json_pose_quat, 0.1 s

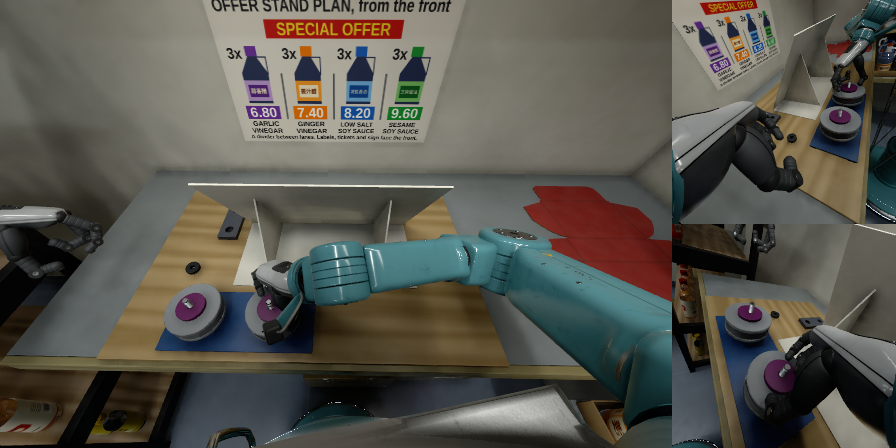R 325 77 87, -17 28 -95, 87 49 -1, 39, tips 14 9 115, 15 84 117, 7 43 70. L 430 390 163, -36 -30 -89, -64 77 0, 18, tips 17 -23 107, 17 -70 108, 6 -43 74. Base. Camera 130 -13 527, 65 -11 -75, -16 -99 0
{"right": {"position": [0.325, 0.077, 0.087], "rotation": [0.145, -0.497, -0.852, -0.077], "gripper": 0.039, "thumb": [0.014, 0.009, 0.115], "index": [0.015, 0.084, 0.117], "middle": [0.007, 0.043, 0.070]}, "left": {"position": [0.430, 0.390, 0.163], "rotation": [0.225, 0.331, -0.913, 0.082], "gripper": 0.018, "thumb": [0.017, -0.023, 0.107], "index": [0.017, -0.070, 0.108], "middle": [0.006, -0.043, 0.074]}, "base": [0.000, 0.000, 0.000]}

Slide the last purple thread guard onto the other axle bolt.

{"right": {"position": [0.327, 0.074, 0.106], "gripper": 0.042, "thumb": [0.014, 0.009, 0.114], "index": [0.015, 0.086, 0.117], "middle": [0.007, 0.044, 0.074]}, "left": {"position": [0.430, 0.390, 0.164], "thumb": [0.016, -0.022, 0.107], "index": [0.017, -0.071, 0.108]}}
